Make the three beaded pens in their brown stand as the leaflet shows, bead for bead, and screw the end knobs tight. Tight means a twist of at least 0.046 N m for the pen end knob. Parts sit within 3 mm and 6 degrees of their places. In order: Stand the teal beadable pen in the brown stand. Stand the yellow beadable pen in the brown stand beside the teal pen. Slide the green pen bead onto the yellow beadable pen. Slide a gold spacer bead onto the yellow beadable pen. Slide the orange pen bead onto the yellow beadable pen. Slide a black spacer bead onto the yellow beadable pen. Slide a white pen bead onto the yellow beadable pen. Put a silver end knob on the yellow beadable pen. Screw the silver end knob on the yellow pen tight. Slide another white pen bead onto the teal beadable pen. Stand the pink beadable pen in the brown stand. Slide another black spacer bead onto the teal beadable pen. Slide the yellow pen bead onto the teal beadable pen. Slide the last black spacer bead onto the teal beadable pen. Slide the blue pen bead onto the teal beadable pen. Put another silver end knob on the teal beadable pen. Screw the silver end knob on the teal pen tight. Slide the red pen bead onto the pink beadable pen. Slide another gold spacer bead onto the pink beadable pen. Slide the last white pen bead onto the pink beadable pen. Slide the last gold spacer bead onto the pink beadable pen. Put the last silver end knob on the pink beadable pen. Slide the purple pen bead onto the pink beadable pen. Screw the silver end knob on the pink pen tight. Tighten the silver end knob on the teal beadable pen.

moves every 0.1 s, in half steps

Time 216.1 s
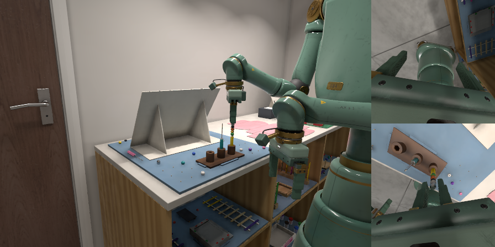C513 R547549462502600500509500600021e614517473 L567577384501600500489501599110e635519358

hold
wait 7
Re499500509
Re491498541
Re484494569
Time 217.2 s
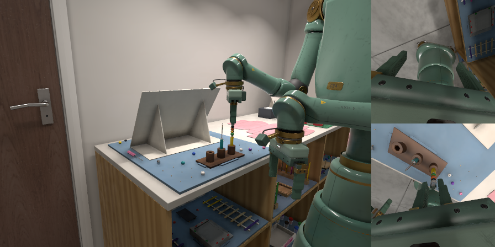C513 R547549461501600500509500600021e613516476 L567577383501600500489500599110e635519358

Re481490577
Re477486574
Re475480568
Re476476564
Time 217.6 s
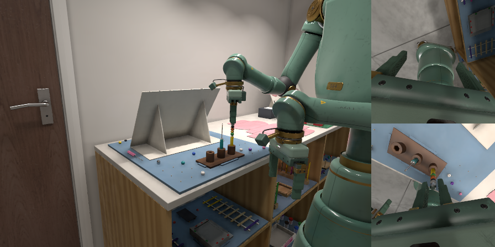C513 R547549462502600500509499600021e608513492 L567577384501600500489501599110e635519358

Re473472561
Re472470559
Re476472547
hold
